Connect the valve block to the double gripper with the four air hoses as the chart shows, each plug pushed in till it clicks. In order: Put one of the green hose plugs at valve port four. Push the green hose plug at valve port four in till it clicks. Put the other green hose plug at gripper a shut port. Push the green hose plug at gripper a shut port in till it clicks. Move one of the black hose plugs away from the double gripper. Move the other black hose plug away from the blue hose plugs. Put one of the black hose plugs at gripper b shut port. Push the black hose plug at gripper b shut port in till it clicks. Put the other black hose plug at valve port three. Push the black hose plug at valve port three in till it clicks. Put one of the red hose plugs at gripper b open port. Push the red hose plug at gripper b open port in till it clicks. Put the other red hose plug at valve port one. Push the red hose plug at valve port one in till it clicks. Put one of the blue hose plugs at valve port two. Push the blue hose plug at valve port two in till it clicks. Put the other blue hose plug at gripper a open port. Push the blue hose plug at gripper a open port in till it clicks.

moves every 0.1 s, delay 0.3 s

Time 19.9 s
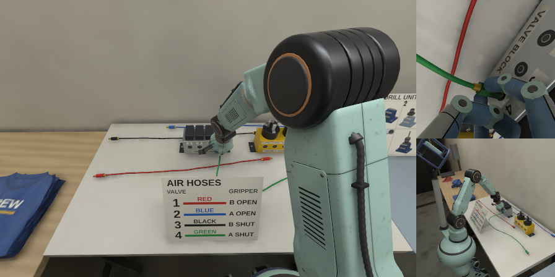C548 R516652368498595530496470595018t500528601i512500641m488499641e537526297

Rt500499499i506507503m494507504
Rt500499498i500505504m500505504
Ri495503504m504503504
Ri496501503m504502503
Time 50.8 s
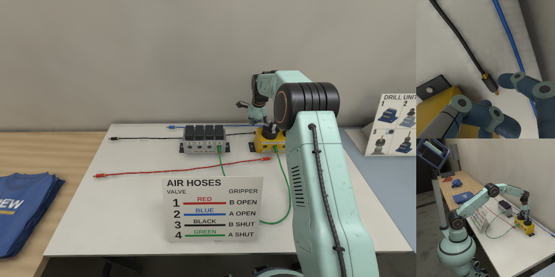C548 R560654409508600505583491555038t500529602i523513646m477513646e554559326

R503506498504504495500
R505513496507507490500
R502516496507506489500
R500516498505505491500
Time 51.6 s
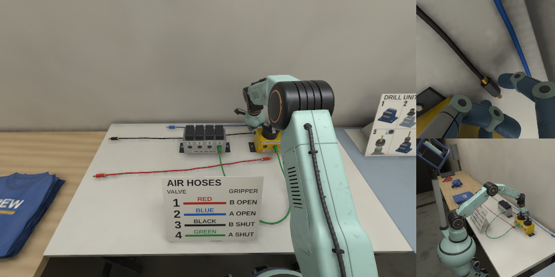C548 R562661408524596513585473545038t500529602i523513646m477513646e550557325

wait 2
Ri492495501m508496501
Ri483490492m517490492
Ri483490492m517490492
Ri484490490m516490490
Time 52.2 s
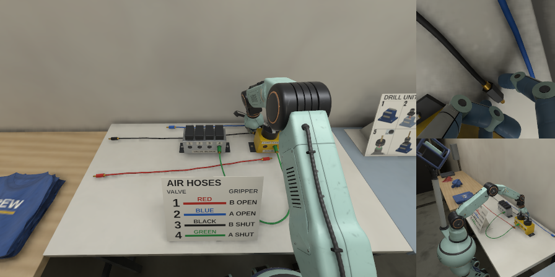C548 R562663408524596513585473545038t500529602i523513646m477513646e550558325

Ri484492489m517493489
Ri483495489m517495489
Ri483498490m517498490
Rt500499499
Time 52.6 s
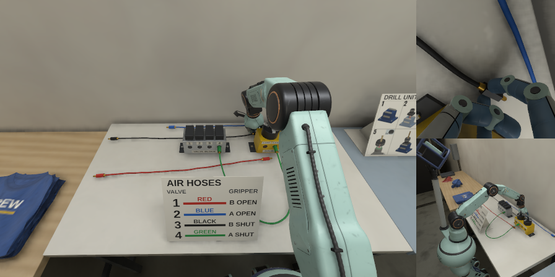C548 R562663408524596513585473545020t500529602i512503642m487503643e550558325

Rt500499498
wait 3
R500496500
R500491500
R500486500
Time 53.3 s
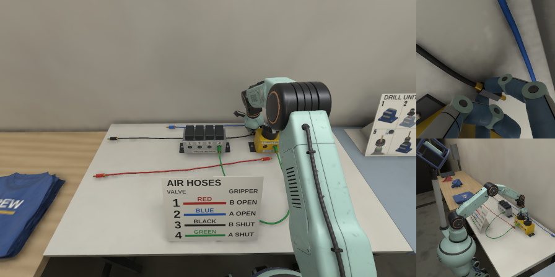C548 R562663408524596513585473545019t500528600i512501641m487502642e550558325

R500482500
R500476500
R500475500
R500484500
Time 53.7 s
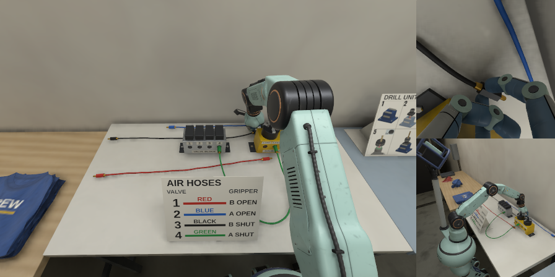C548 R562658408524596513585473545018t500528601i512501641m487502642e550555324

hold
hold
hold
R498490500
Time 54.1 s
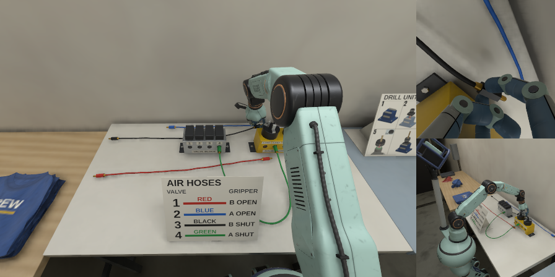C548 R562650408524596513585473545018t500528600i512501641m487502642e550552322

R496479501
R493468501500498498500
R490461500501497496500
R488455499503496493500
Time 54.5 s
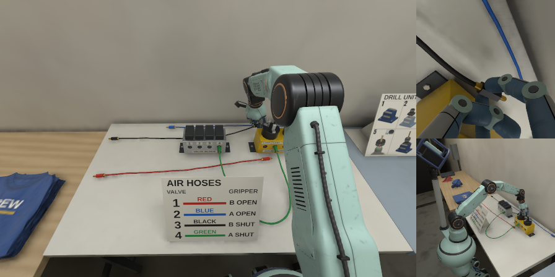C548 R561646408524596513585473545018t500528600i512501641m487502642e550550321

R486450497505494490500
R484448493506493489500
R483450488506493490500
R482453481506493491500
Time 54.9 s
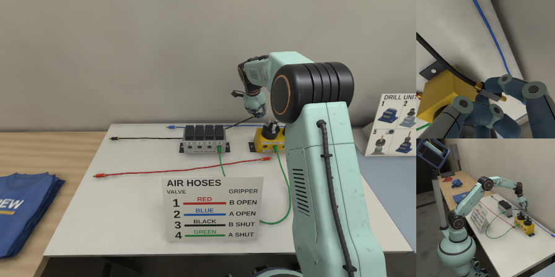C548 R557627407532593520579462549018t500528600i512501641m487502642e546541314

R481456476506494492500
R482456475506494491500
R483456476506494491500
R482455476506493491500
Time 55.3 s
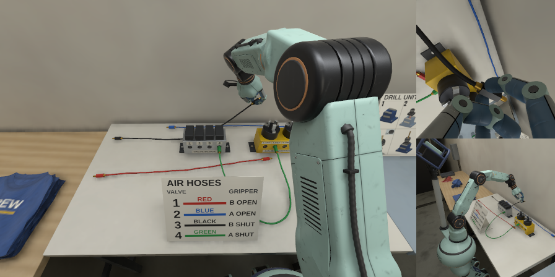C548 R549606400542585533567447552018t500528600i512501641m488502642e542527299

R481455476506493492500
R477458475505494493500
R473464473505494493500
R467470472505494494500
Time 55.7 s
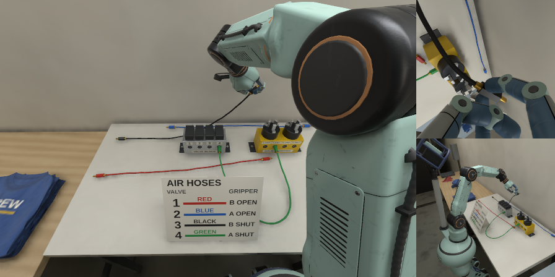C548 R542586390548575545554434552018t500528601i512501641m488502642e541517283

R463474470504494495500
R460478469503494496500
R460482470502494497500
R459483470502494498500
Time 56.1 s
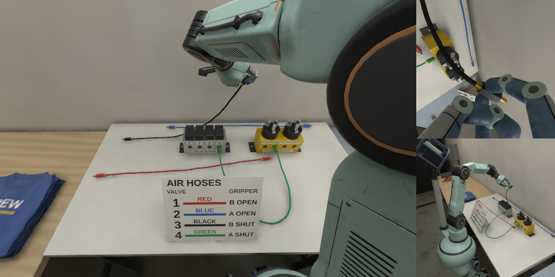C548 R528572378550567555543426551018t500528600i512501641m488502642e542512271

R458484470501494499500
R458486470500494500500
R457486469499494500500
R458488469499494500500
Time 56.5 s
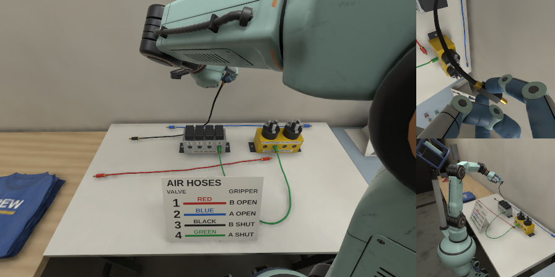C548 R511564365547563562535422552018t500528600i511502641m488502642e541510265

R459491468499494500500
R464497464499494500500
R473506462499494500500
R497520470499494500500
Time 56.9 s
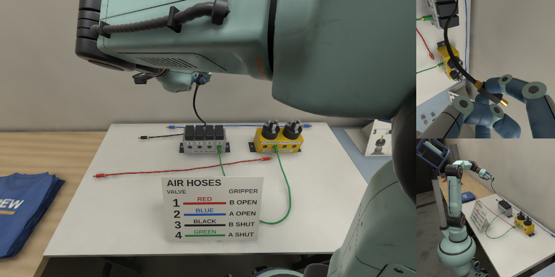C548 R493559351541563566530422555018t500528600i511502641m488502641e539510262

R522532483498494501500
R538536495495494502500
R540533502493494503500
R525520503
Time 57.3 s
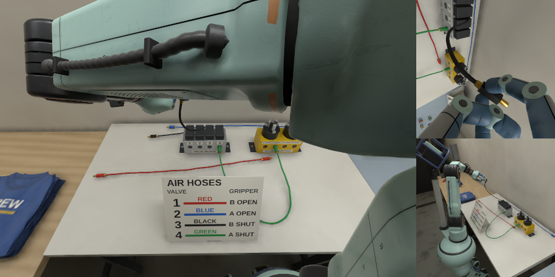C548 R491566339534563569524423558018t500528600i511502641m488502641e545508257

R508506500498499501500
hold
R499500500
hold
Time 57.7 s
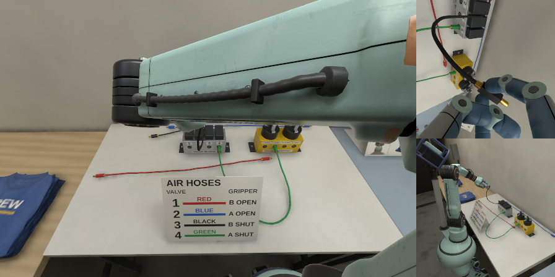C548 R502575339529568567523427564018t500528601i511502641m488502641e553507253

R503502501
R518513504497497501500
R535525508494495502500
R545529510494494503500
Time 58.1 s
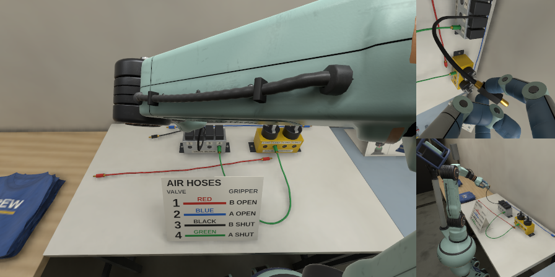C548 R502576339529568567523427564018t500528600i511502641m488502641e553507253

R546530510494494503500
R544529510493494502500
R545530510493493502500
R544529511494494502500
